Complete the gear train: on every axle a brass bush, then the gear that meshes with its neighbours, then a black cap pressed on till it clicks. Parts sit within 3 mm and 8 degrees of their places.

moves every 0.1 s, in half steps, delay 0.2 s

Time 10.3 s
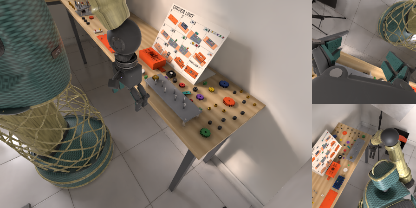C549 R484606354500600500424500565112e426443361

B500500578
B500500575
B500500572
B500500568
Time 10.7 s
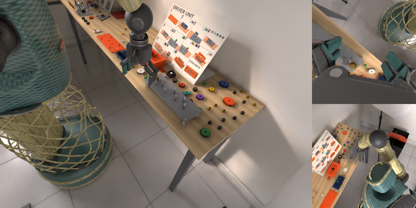C549 R490606385500600500411500545112e432443379

B500500565
B500500560
B500500554
B500500549
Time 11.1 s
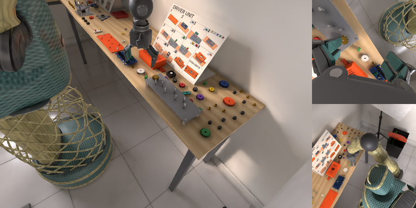C549 R489606411500600500403500526112e433443394

R500500497 B500500544
B500500539
B500500533
B501500527
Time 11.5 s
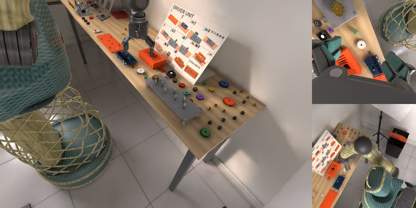C549 R485606430500600500401500512112e432443405

B501499521
B500499514
R500500497 B500499507
hold
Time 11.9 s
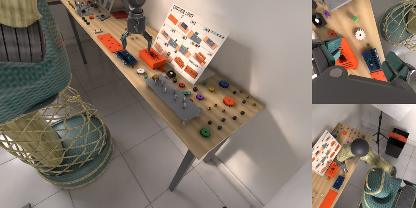C549 R482606439500600500400500504112e431443411

hold
hold
hold
R494516499500502500484 B500500500
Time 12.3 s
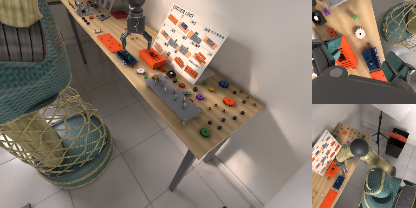C549 R482606440500600500400500503112e432443412

R487536499500504500460
R480560500500506500460
R474576499500508500460
R474582499500508500460
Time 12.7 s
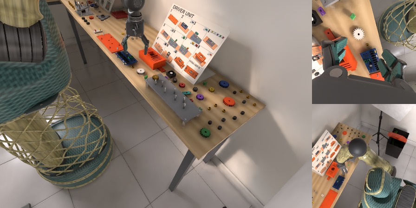C549 R480611440500600500400500506081e434444414

R479578498500506500466
R487560499500504500500
R494538499
R497520500
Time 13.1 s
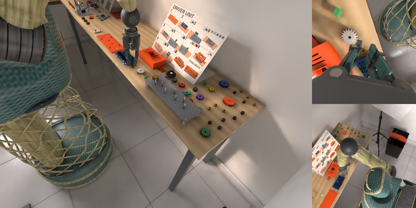C549 R475628439500600500401500511023e447453424

R497510500
R501504502
hold
R500500500
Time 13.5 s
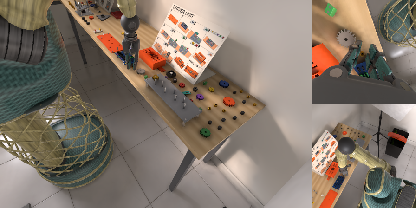C549 R475632439500600500401500511023e453458426

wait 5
R499506498500502500500
R497514500
R498514501
R500510500
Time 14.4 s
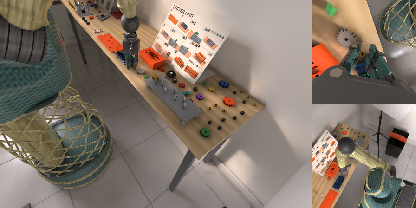C549 R475633439500600500401500512023e454458426

R500506500
hold
R500500500
R500498500500500500477
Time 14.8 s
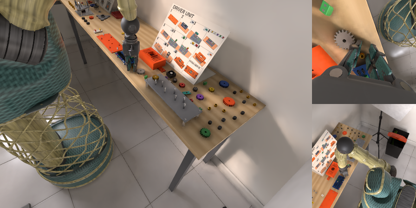C549 R475636439500600500401500512023e456460428

hold
R500500500
hold
hold
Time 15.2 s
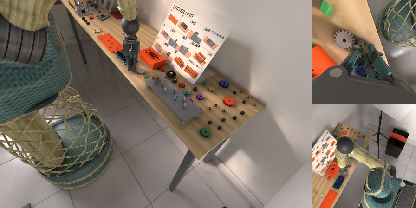C549 R475635439500600500401500512014e456460427

hold
R500484497500498500500
R506466491
R521452470500494500500
R539450447500490500500
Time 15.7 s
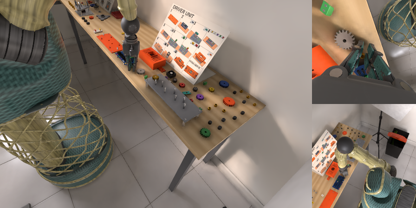C549 R475634439500600500401500511014e455459427

R550452432500490500500e506462429
R553456427499490498500e506466429
R552456428497488500500
R552456428497488500500
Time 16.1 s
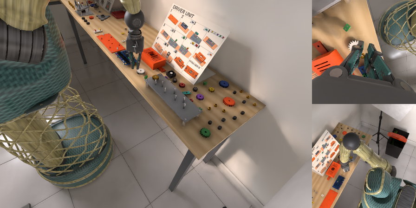C549 R482624429500600501400500505014e454451414

R553458427499490498500
R555458426499490498500
R555458426497488500500
R553458427497488500500
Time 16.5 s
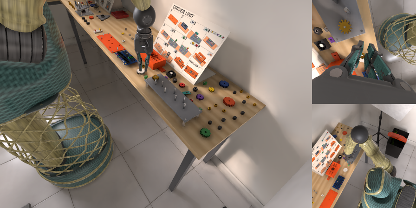C549 R493615414500600501400500497014e455444398

R550466429497490500500e502488442
R546480434497492500500
R531504461499494498500
R512520486
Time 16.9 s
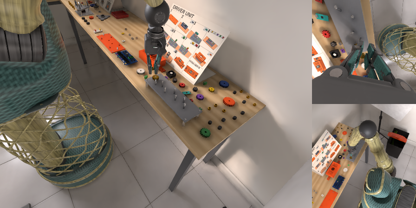C549 R504606398499600501401500488014e455440383

R502520499
R500512500
hold
hold
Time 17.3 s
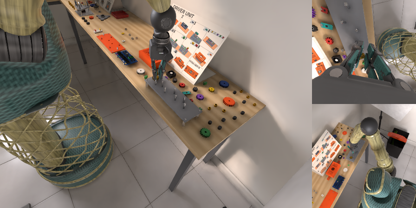C549 R509609393500600500401500486014e460442380

hold
hold
hold
hold
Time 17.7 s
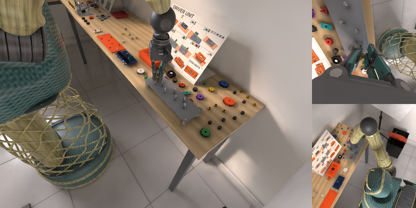C549 R509609392500600500401500486014e460442380

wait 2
R500510503
R500518503
R500524503
R498524501
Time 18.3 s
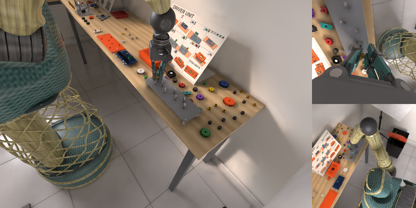C549 R509610392500600500401500486014e461443381

R497520500
R498514501
hold
R500502500
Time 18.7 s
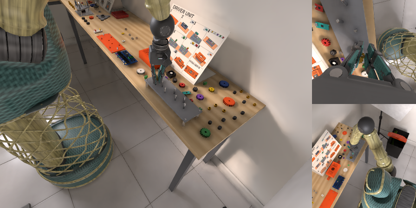C549 R508615393500600500401500486014e466445382

hold
hold
R500504500
R498510501
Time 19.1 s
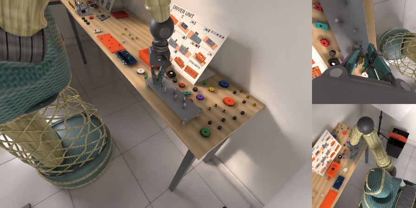C549 R508616393500600500401500486014e467446382

R498518501
R500526500
R500530500
R500528500
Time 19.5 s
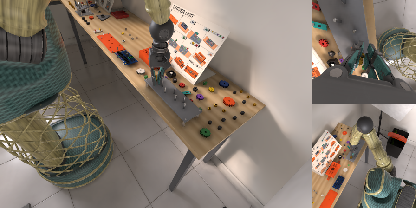C549 R508618393500600500401500486014e469447383

R500520500
R500514500
hold
hold
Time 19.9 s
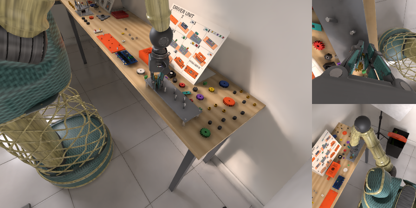C549 R508624393500600500401500486014e475451384

R500504500498498501510
R500504500497498500507
hold
hold
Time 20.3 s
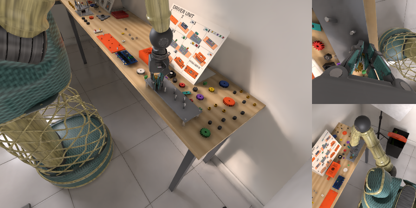C549 R508624393500600500401500485017e476452384

hold
hold
hold
R498478501
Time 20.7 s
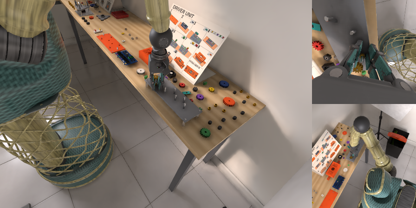C549 R508625393500600500401500485021e476452386

R498458501
R500446500
R504448499
R516460495e472480476
